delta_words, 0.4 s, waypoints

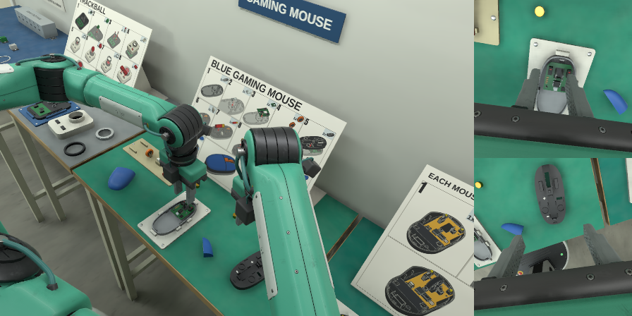R 72 526 369, 0 100 0, 61 0 -80, 78. L -85 625 550, 0 100 0, 75 0 -66, 34. Camera 1478, 5 67 74, 100 -7 0

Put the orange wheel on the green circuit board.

R away 1 L left 46 up 11 away 66 tipaway 0 close 4
